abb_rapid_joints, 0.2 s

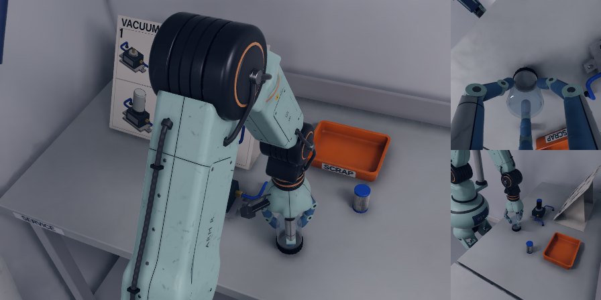R joints 3 19 125 0 28 -27, 373 -18 55, 0 0 -100, 91 41 0, 43, tips 0 -30 146, 25 15 146, -25 15 146. Torso joints 280. Base. Camera -214 -246 917, 61 37 -70, 43 -90 -10
MoveAbsJ [2.5,19.0,125.4,0.4,28.0,-27.2], vmax, fine, tool0;
g_MoveTo 43.0;
Set_thumb [0.0,-30.3,145.9];
Set_index [25.0,14.5,146.0];
Set_middle [-25.3,14.6,145.7];
Set_torso [280.0];
Set_base [0.0,0.0,0.0];

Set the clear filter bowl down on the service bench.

MoveAbsJ [2.5,19.2,125.5,0.4,27.6,-27.2], vmax, fine, tool0;
g_MoveTo 28.0;
Set_thumb [0.0,-5.9,135.3];
Set_index [-5.3,-3.2,128.0];
Set_middle [4.4,-2.7,128.7];
